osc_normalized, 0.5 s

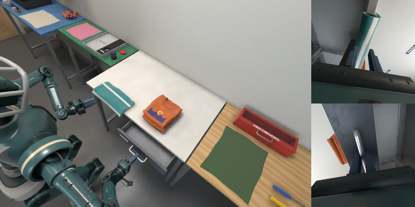R 355 -396 725, 99 0 -17, -17 0 -99, 12. L 418 78 794, 98 -21 -4, 4 1 100, 28. Base. Camera 128 -620 1690, 51 33 -80, 64 -77 9

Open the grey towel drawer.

[-0.260, 0.003, -0.003, 0.000, 0.000, 0.000, 1.00, 0.000, 0.000, 0.000, 0.000, 0.000, 0.000, 0.48, 0.000, 0.000, 0.000]
